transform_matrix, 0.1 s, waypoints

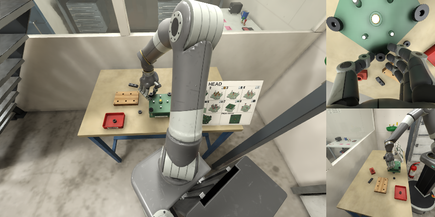R 528 -170 126, 0 0 -100, -4 100 0, 31, tips 0 -28 176, 30 25 178, 0 26 178, -30 26 178. Base. Head -36 55. Camera -1 114 795, 46 -34 -82, -59 -81 0
matrix: -0.999 -0.035 0.002 0.528 -0.035 0.999 0.000 -0.170 -0.002 0.000 -1.000 0.126; gripper: 0.031; thumb: 0.000 -0.028 0.176; index: 0.030 0.025 0.178; middle: 0.000 0.026 0.178; ring: -0.030 0.026 0.178
base: 0.000 0.000 0.000
head: -0.629 0.960

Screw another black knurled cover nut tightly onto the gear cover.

matrix: -0.882 -0.471 0.002 0.527 -0.471 0.882 0.001 -0.170 -0.002 0.000 -1.000 0.126; gripper: 0.010; thumb: 0.000 -0.023 0.176; index: 0.030 0.021 0.178; middle: 0.000 0.022 0.178; ring: -0.030 0.022 0.178
head: -0.624 0.960
